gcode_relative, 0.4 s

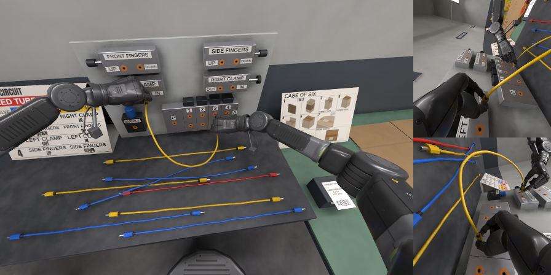R 599 -41 85, 65 23 -73, -15 97 17, 3, tips 14 34 124, 16 58 126, 6 45 62, -10 43 56, -22 42 51. L 564 212 265, 69 -15 -70, -14 93 -34, 3, tips 13 -34 125, 16 -58 126, 6 -45 63, -10 -43 55, -22 -42 51. Base. Head 0 48. Camera 72 1 620, 67 0 -75, 0 -100 0

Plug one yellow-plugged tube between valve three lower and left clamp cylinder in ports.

T1 G91 G1 X3.0 Y-0.9 Z-0.3 A0.0 B-0.5 C-2.0 S0.0
T2 G91 G1 X5.2 Y1.2 Z1.9 A0.0 B1.5 C1.5 S0.0
